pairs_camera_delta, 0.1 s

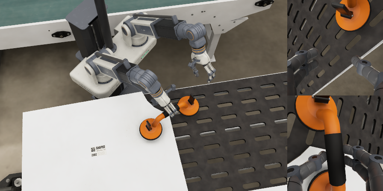R 132 72 1293, 47 57 67, 42 52 -74, 24, tips 0 -21 144, 12 20 146, -12 20 146. L 291 -93 1309, 27 74 62, -66 -32 68, 60, tips 0 39 146, 12 -38 147, -12 -38 147. Camera 1332, -2 -44 -90

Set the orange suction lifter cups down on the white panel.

R: position x=-49 y=+19 z=-10 rotation rx=-0.1 ry=+0.0 rz=+1.1 grip=-14 thumb thumb_x=+0 thumb_y=+30 thumb_z=-15 index index_x=+0 index_y=-25 index_z=-11 middle middle_x=+0 middle_y=-25 middle_z=-11 | L: position x=-43 y=+28 z=-15 rotation rx=-1.6 ry=+0.9 rz=+3.0 grip=+1 thumb thumb_x=+0 thumb_y=+0 thumb_z=+0 index index_x=+0 index_y=+0 index_z=+0 middle middle_x=+0 middle_y=+0 middle_z=+0
